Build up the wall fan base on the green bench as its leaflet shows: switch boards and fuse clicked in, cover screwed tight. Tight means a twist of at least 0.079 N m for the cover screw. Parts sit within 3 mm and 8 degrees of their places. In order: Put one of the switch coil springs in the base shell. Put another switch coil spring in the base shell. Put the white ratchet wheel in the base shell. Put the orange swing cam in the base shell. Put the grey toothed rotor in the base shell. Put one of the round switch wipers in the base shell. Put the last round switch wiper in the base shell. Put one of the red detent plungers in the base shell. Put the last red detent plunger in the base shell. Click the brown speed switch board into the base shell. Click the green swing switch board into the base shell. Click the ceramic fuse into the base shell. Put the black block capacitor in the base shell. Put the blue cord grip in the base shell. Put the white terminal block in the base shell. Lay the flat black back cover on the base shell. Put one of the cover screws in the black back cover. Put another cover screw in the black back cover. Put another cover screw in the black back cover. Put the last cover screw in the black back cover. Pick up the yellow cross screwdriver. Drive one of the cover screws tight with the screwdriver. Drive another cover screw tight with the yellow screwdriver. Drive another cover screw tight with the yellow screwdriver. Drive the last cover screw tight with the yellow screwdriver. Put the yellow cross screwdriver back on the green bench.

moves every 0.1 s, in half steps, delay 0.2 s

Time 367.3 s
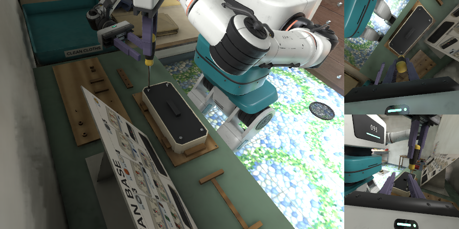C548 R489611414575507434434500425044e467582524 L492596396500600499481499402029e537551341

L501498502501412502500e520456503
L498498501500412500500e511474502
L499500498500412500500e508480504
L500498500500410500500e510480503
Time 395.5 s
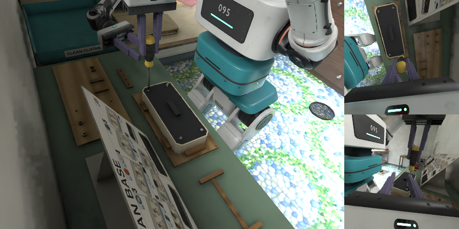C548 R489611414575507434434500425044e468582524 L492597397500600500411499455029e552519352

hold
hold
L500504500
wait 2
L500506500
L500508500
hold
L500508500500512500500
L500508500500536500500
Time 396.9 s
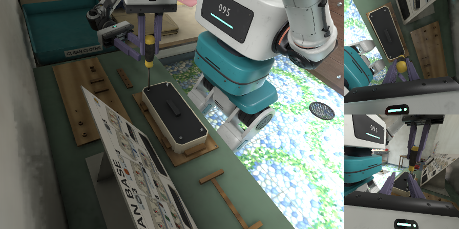C548 R489611414575507434434500425044e468582524 L492597397499600499403499477029e551521350

L499508498502558499500
L500508500500556500500
L500508500500556500500
L500508500500558500500
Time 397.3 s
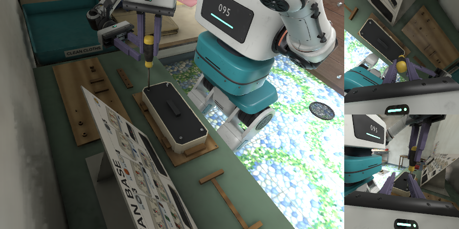C548 R489611414575507434434500425044e468582524 L492597397499600500402499520029e549526347

L499508498502558499500
L499508498502558499500
L500508500500558500500
L500508500500558500500
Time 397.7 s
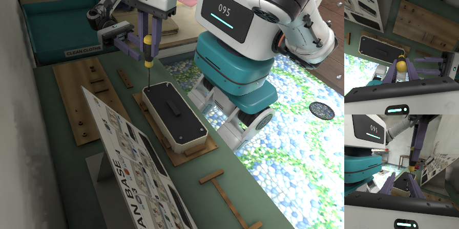C548 R489611414575507434433500425044e468582524 L492597397499600500419499559029e547530345

L500508500500556500500
L498508497502556499500
L498508497502558499500
L500508500500558500500
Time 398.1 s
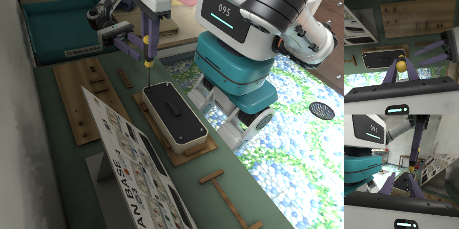C548 R489611414575507434433500425044e468582524 L492597397499600500451500587029e545534343

L500508500500558500500
L500508500500558500500
L500508500500558500500
L500508500500556500500
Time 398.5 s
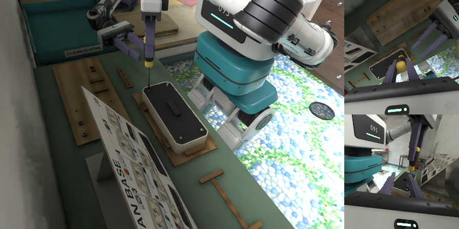C548 R489611414575507434434500425044e468582524 L492597397500600500493500600029e543538342

L500508500500556500500
L500508500500558500500
L499508498502558499500
L499508498502558499500
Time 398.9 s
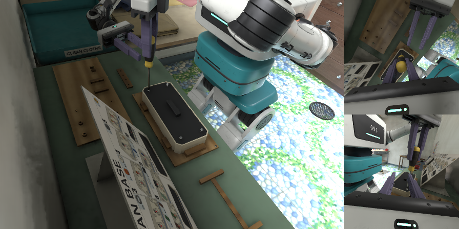C548 R489611414575507434434500425044e468582524 L493597397500600500535500594029e541541341

L500508500500558500500
L500508500500558500500
L500508500500558500500
L500508500500556500500
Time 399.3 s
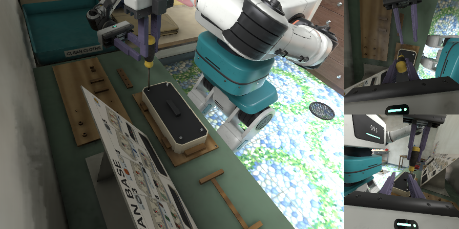C548 R489611414575507434434500425044e468582524 L493597397500600500572500570029e540545341

L500508500500556500500
L502508499500558500500
L502508499500558500500
L498508501499558498500
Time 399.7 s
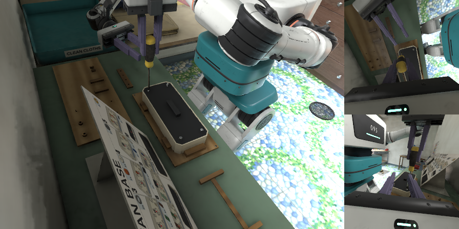C548 R489611414575507434434500425044e468582524 L493597397500600500594500533029e539547341

L496508498500558497500
L502508499500558500500
L502508499500558500500
L498508501499558498500
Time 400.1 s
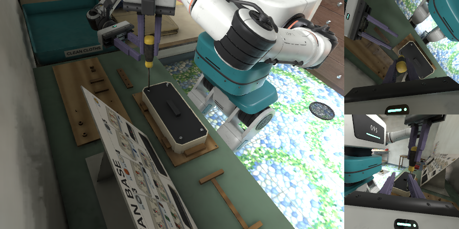C548 R489611414575507434434500425044e468582524 L492597396501600500600499490029e537550341

L498508501499556498500
L502508499500556500500
L500508497502558499500
L499508496502558499500
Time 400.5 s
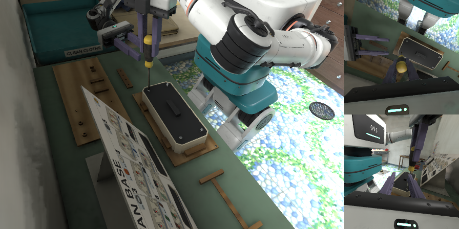C548 R489611414575507434434500425044e468582524 L492597396500600499586499449029e536553341

L498508501499558498500
L498508501499558498500
L502502499500542500500
L502498499500516500500
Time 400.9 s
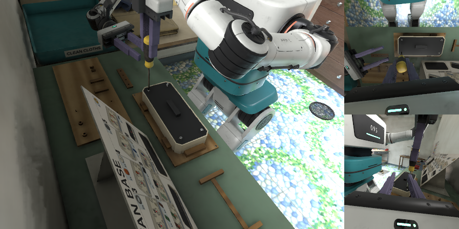C548 R489611414575507434434500425044e468582524 L492597396500600499557499418029e536555341

L502496499500498500500
L502496499500492500500
L500498500500492500500
L500498500
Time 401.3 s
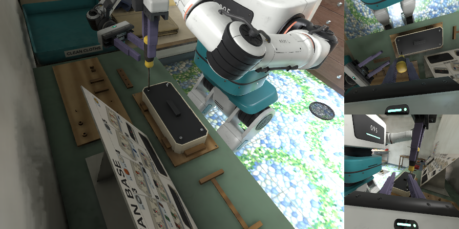C548 R489611414575507434434500425044e468582524 L492597396500600499542499409029e536556341

L500496500
L500494500
hold
L500498500
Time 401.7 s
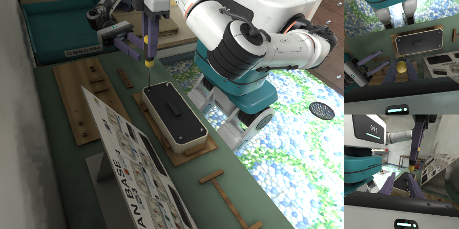C548 R489611414575507434434500425044e468582524 L492597396500600499545499411029e536555341

hold
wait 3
Le503492500
hold
L498500501500480500500e509472499
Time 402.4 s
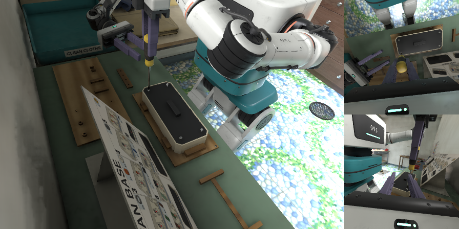C548 R489611414575507434434500425044e468582524 L492596396500600499545499411029e536555341

L500500503500448500500e523438498
L500498500500424500500e527434500
L500498500500416500500e518460502
L500498500500416500500e510478500
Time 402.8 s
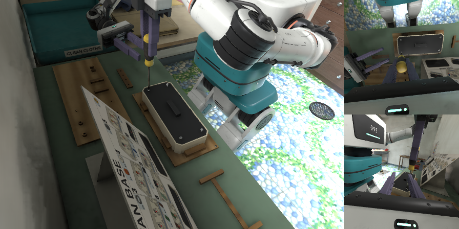C548 R489611414575507434433500425044e468582524 L492596396500600499561499421029e538548341

L500500500500418500500e508482501
L500500500500418500500e508482501
L500500500500416500500e508482501
L500500500500416500500e510482503
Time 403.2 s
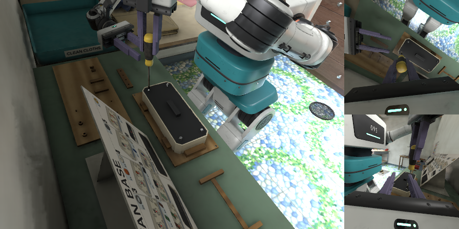C548 R489611414575507434434500425044e468582524 L492596396501600499596499473029e541541342

L501500502500418500500e510482503
L502498499500416500500e510482503
L500498500500416500500e512480504
L499500498500418500500e511480505
